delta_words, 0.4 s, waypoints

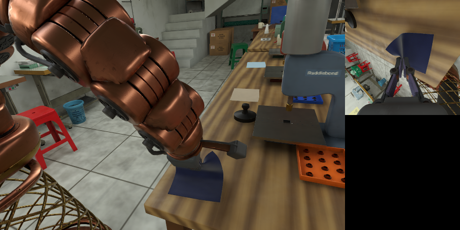R 21 311 376, 17 83 53, -24 56 -79, 2. Camera 373, -4 44 90, 99 10 0

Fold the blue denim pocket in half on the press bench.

R left 10 down 23 near 28 tipaway 10 cw 1 tipright 3 close 2
